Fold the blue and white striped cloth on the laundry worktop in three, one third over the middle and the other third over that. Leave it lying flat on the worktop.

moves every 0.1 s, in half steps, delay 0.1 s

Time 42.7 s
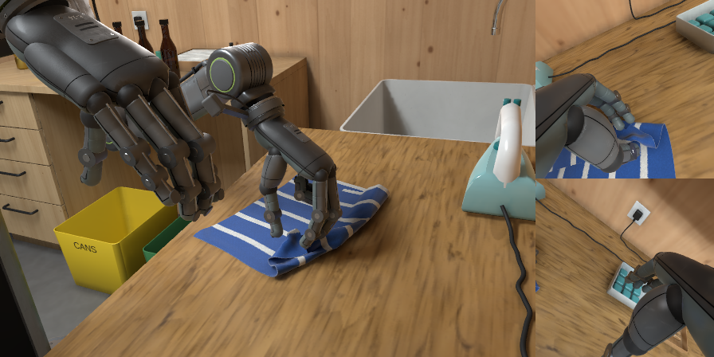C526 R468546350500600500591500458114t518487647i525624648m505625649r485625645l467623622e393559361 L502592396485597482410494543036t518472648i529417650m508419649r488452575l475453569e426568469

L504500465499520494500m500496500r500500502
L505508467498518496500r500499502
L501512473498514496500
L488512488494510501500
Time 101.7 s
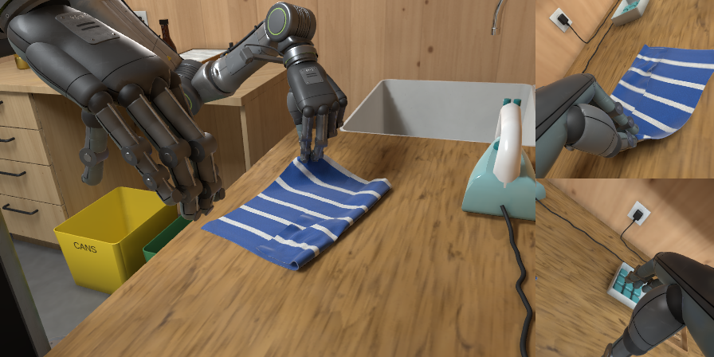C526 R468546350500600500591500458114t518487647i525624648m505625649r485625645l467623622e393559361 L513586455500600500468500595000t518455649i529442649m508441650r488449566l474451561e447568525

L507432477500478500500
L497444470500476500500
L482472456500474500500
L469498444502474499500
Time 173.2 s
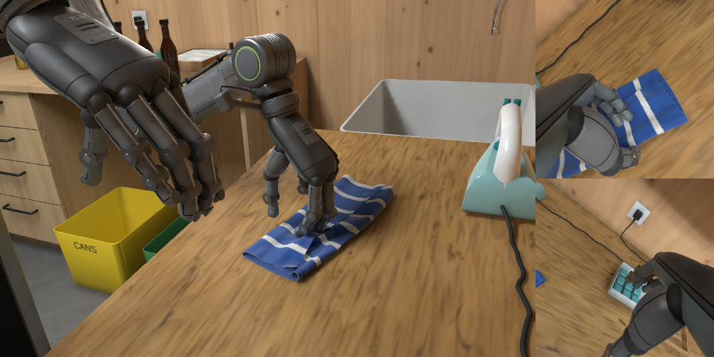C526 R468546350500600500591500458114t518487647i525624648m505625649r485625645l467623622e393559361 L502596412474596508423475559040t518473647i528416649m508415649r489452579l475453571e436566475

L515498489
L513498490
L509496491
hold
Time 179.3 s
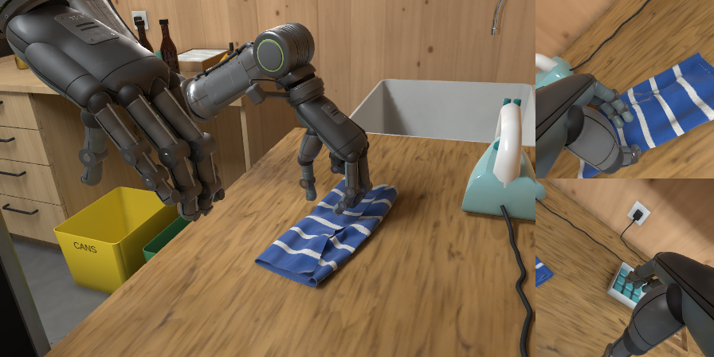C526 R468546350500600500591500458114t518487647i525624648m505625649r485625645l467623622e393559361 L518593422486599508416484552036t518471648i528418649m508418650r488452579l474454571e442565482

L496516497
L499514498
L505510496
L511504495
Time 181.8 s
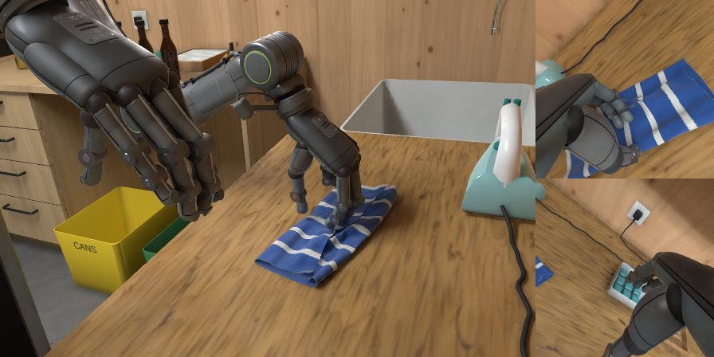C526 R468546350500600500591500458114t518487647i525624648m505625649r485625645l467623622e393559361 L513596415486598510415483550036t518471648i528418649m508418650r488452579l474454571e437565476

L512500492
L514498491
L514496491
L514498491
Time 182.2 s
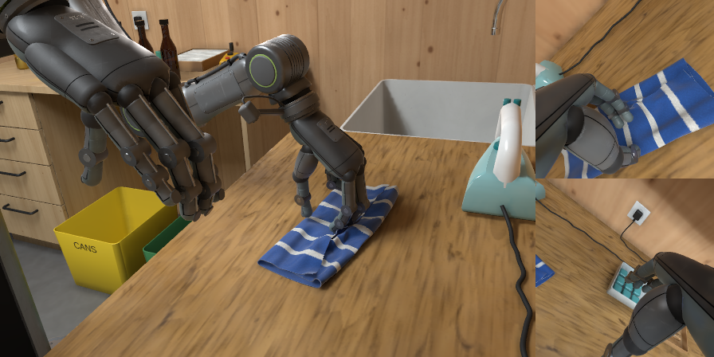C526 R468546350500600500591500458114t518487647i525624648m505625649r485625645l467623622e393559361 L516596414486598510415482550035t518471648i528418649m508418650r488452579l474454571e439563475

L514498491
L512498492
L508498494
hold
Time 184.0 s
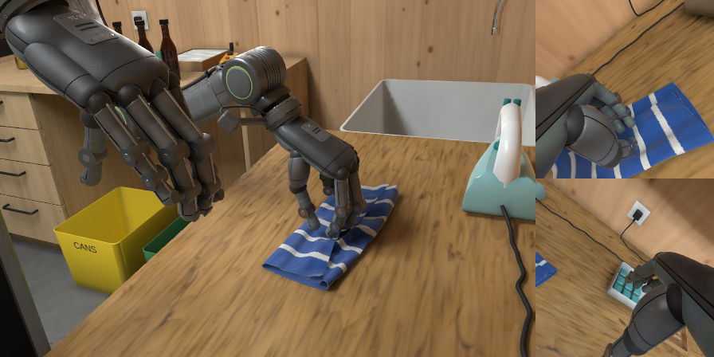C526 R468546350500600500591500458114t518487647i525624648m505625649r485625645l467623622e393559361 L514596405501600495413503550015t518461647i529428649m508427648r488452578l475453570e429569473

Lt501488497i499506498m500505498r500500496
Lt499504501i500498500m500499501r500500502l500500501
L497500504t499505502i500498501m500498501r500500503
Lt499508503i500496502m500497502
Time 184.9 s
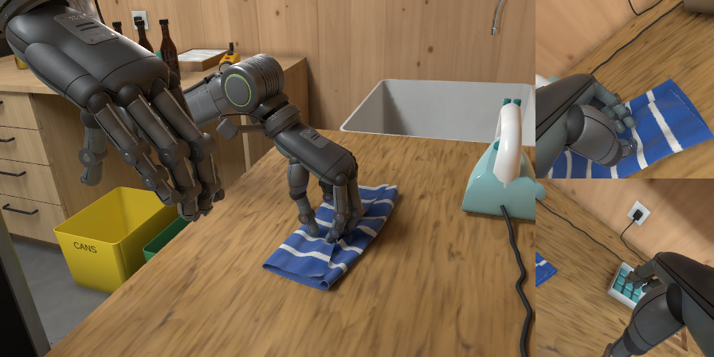C526 R468546350500600500591500458114t518487647i525624648m505625649r485625645l467623622e393559361 L514597405501600495413503550015t518461648i528428649m508428649r488452579l475453571e429569474

L509498496t500510500i500489500m500489500
L509498496501500502500t500511500i500489500m500489500
L509496496
L509496496
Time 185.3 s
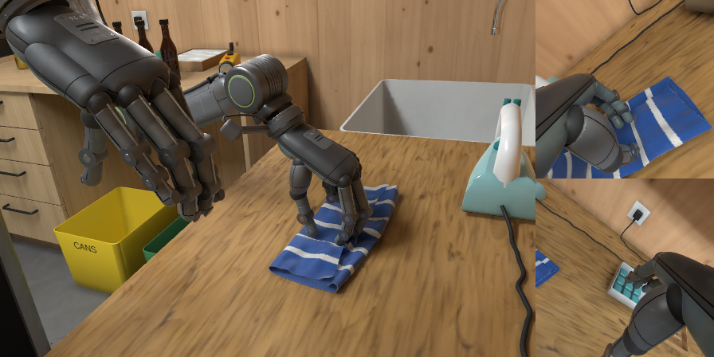C526 R468546350500600500591500458114t518487647i525624648m505625649r485625645l467623622e393559361 L516597404501600495413503550039t518473648i528416649m508415649r488452579l475453571e431568473

L507498497501500502500
L505498497
L504498498
L504498498
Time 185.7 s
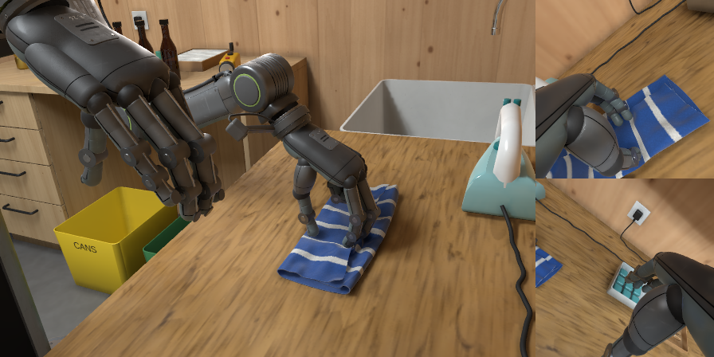C526 R468546350500600500591500458114t518487647i525624648m505625649r485625645l467623622e393559361 L517597403500600496413502550044t517475648i528414649m508413649r488452579l475453571e433566473

hold
hold
hold
hold
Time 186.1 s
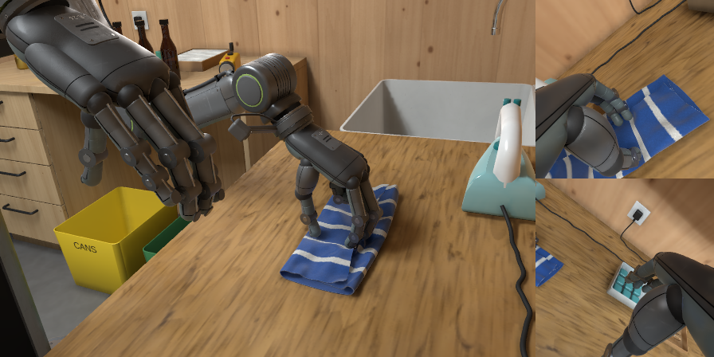C526 R468546350500600500591500458114t518487647i525624648m505625649r485625645l467623622e393559361 L518597403499600496413502550044t517475648i528414649m508413649r488452579l475453571e433566473

L498480501501500502500
L501462502504500505500
L510444517506506508500
L519438540509512509500
L532436569510518511500
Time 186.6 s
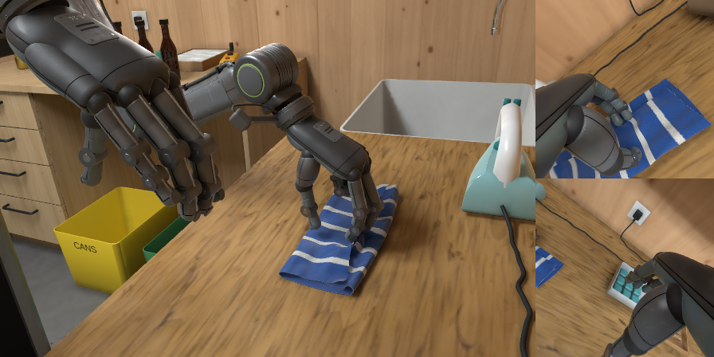C526 R468546350500600500591500458114t518487647i525624648m505625649r485625645l467623622e393559361 L518592404497600498414498551044t517475648i528414649m508413649r488452579l475453571e438563473

L540438592508522512500
L546440609507524510500
L546446618504526509500
L546452622503528505500
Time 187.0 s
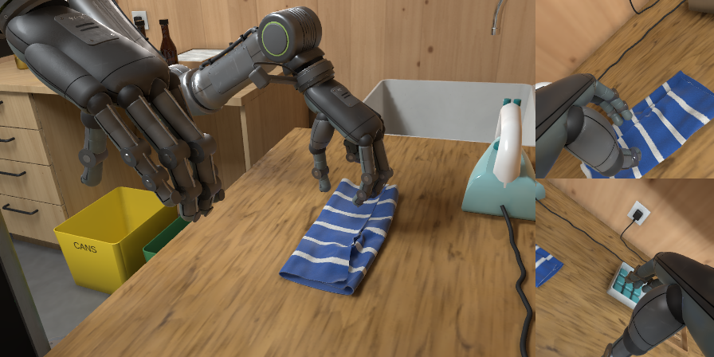C526 R468546350500600500591500458114t518487647i525624648m505625649r485625645l467623622e393559361 L525583418492600503421491560044t517475648i528414649m508413649r488452579l475453571e450559485

L546456627501528502500
L545460629500528500500
L543466630498528501500
L539470632497528499500
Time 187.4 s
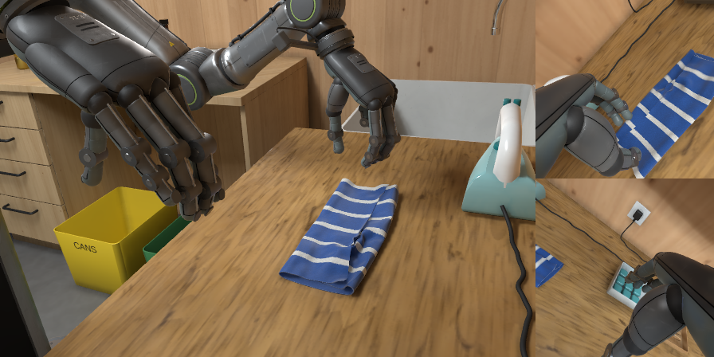C526 R468546350500600500591500458114t518487647i525624648m505625649r485625645l467623622e393559361 L532576438491599505431490572044t517475648i528414649m508413649r488452579l475453571e460555503

L537474633497528499500
L536478633496526497500
L532480626496524497500
L522486591498518496500
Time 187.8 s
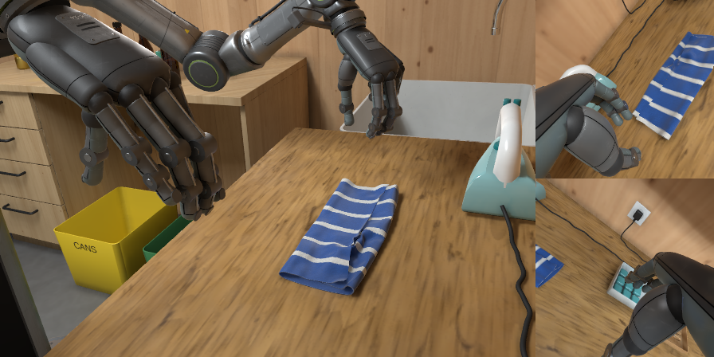C526 R468546350500600500591500458114t518487647i525624648m505625649r485625645l467623622e393559361 L539572459493600505443492582044t517475648i528414649m508413649r488452579l475453571e466550522

L511490552
hold
hold
L497498499500500500500
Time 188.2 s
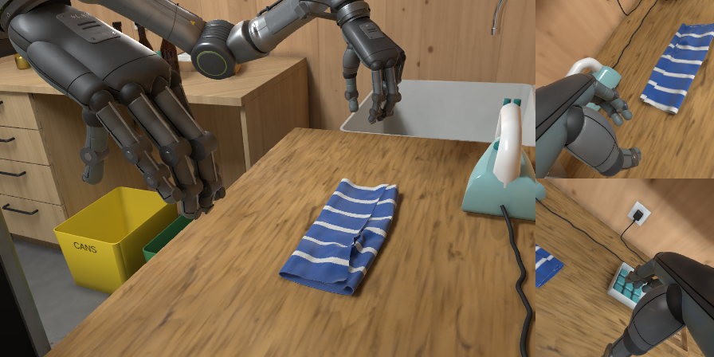C526 R468546350500600500591500458114t518487647i525624648m505625649r485625645l467623622e393559361 L542571468495600505448493585044t517475648i528414649m508413649r488452579l475453571e467548528

hold
hold
hold
hold
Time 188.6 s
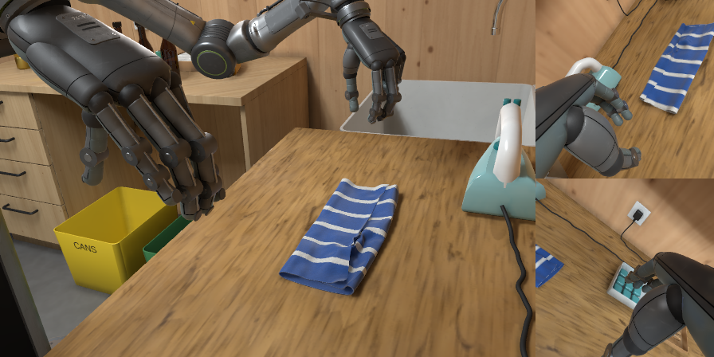C526 R468546350500600500591500458114t518487647i525624648m505625649r485625645l467623622e393559361 L542571468495600505448493585044t517475648i528414649m508413649r488452579l475453571e467548528

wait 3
L496496502
hold
hold
L497498499
hold
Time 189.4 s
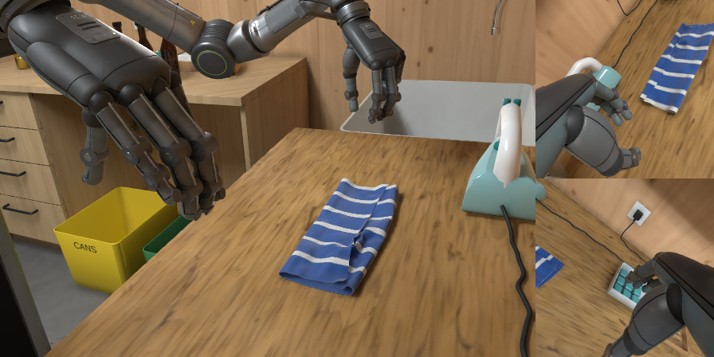C526 R468546350500600500591500458114t518487647i525624648m505625649r485625645l467623622e393559361 L542571468495600505448493585044t517475648i528414649m508413649r488452579l475453571e467548528

hold
hold
hold
hold
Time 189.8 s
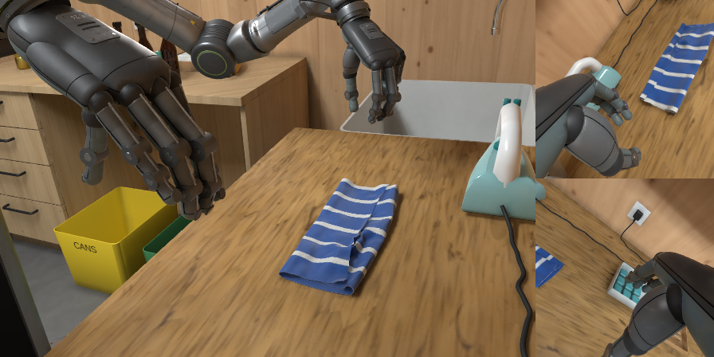C526 R468546350500600500591500458114t518487647i525624648m505625649r485625645l467623622e393559361 L542571468495600505448493585044t517475648i528414649m508413649r488452579l475453571e467548528

done
